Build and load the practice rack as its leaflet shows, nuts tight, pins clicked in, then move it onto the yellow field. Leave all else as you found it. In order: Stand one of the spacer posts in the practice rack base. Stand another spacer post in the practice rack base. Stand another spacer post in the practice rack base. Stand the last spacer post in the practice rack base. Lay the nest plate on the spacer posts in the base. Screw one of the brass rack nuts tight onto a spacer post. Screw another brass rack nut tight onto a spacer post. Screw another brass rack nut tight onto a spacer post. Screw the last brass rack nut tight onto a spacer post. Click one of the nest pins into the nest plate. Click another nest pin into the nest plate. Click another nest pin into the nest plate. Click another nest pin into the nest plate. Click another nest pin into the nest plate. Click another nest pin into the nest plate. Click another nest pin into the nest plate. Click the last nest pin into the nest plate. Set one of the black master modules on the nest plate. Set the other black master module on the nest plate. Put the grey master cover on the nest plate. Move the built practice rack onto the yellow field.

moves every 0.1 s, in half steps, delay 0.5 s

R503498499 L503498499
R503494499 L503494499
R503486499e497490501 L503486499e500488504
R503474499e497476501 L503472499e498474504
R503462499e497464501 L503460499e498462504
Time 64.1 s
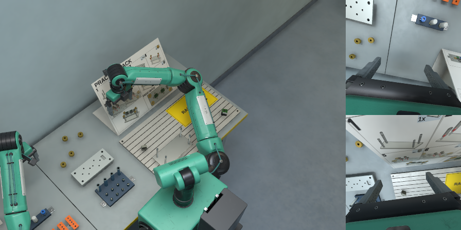C555 R457863515500600500566500575110e535849541 L366862432499600500435499424110e387847351

R503452499e496458498 L503452499e499458506
R502444501e495454496 L503444499e502454510
R503452499e494458498 L503452499e500458509
R503460499e496462500 L503458499e499462506
R501460498e497464501 L502460501e498462506
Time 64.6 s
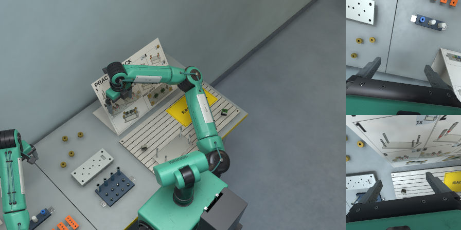C555 R457859515500600500566500575110e535846541 L366857432500600500435499424110e387844351

R501458498e497460501 L502458501e500458504
R503458499e498460499 L503458499e500458504
R504456500e498462499 L503456499e500462504
R503460499e497464501 L503460499e498464506
R503460499e497462501 L503458499e498460504
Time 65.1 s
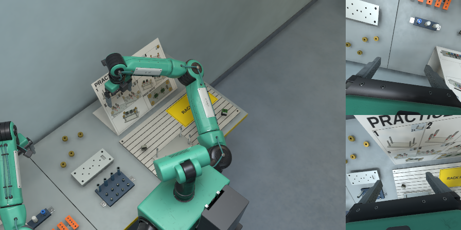C555 R457847515500600500566500575110e535834541 L366845432500600500435499424110e388833351

R503456499e496460500 L503454499e500458504
R503456499e496460498 L503456499e499460506
R503460499e496462498 L503460499e499462506
R503462499e497466501 L503462499e498464504
R503468499e498466504 L503466499e497464501
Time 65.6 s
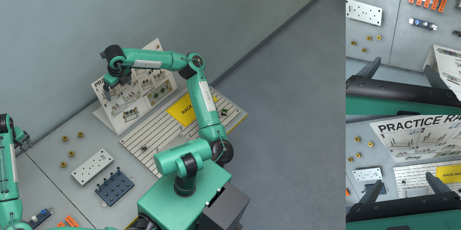C555 R457835515500600500566500575110e535823541 L366834432500600500435499424110e388822351

R503478499e499474502 L503478499e497474501
hold
hold
hold
hold
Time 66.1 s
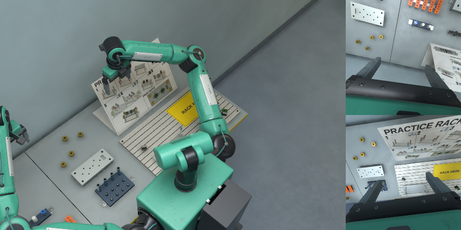C555 R457824515500600500566500575110e535812541 L366823432500600500435499424110e388810351

hold
B499499499
B494493493
B484484483
B473474472
L518488503 B464467464
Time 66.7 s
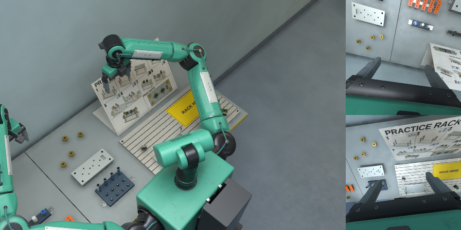C555 R457823515500600500566500575110e535808541 L366821432500600500435499424110e387807351

B460462459
B458460456
B460462458
B464467463
B473474471
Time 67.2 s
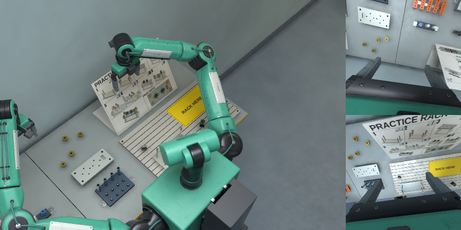C555 R470823519501600500569499572110e552808542 L376822441500600500431500427110e395807358

B483483481
hold
hold
hold
hold
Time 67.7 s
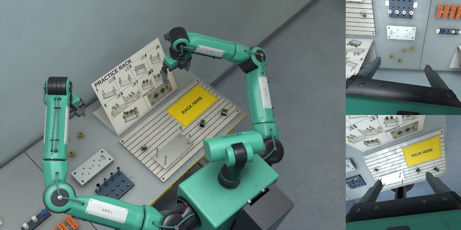C555 R522823527500600500580500561110e603808537 L417821465499600500421499439110e420807380

hold
hold
hold
hold
E503500
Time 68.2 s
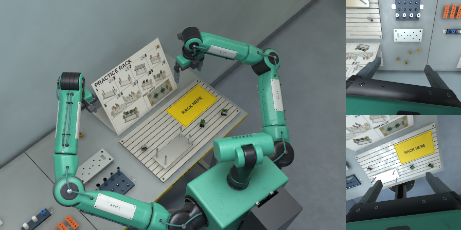C555 R531823528501600500581499558110e614808535 L423822469500600500419500441110e426807385

E521498
L505496497 E551494
E582491
E601489
R503498499 E601489
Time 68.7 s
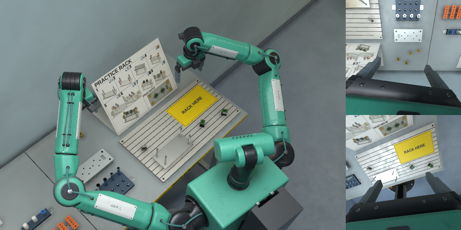C555 R532823528500600500582500558110e614808535 L425821469500600500419499441110e426807385

E579491
E547495
hold
hold
hold
